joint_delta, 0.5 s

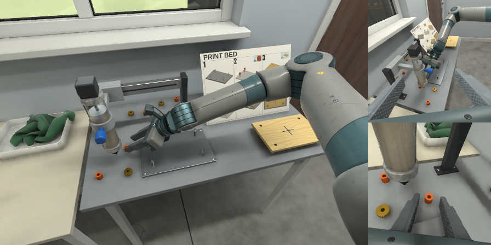R joints 89 30 -112 113 43 -25 -134, 599 66 47, 31 70 -64, 91 -41 0, 43. L joints 23 66 30 130 -55 82 -10, 402 311 391, 37 -82 -44, -91 -41 0, 110. Torso joints 604. Base. Head -14 44. Camera 134 -18 573, 70 -17 -70, -24 -97 0

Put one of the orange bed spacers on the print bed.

R469461505452483498508500 B500500500
